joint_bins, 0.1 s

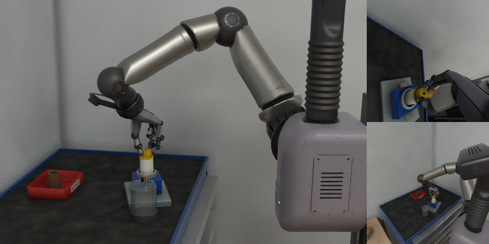R joints 154 21 17 100 -41 -98 163, 401 -238 122, -1 0 -100, -76 -65 1, 17, tips 14 24 104, 19 54 105, 5 53 105, -9 36 47. Torso joints 773. Base. Camera 331 1064 532, -1 -97 -25, -100 1 0

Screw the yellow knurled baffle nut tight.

128 126 126 128 130 129 127 6 128 128 128 128 128 128 128 128 128 128 128 128 128 128 128 128
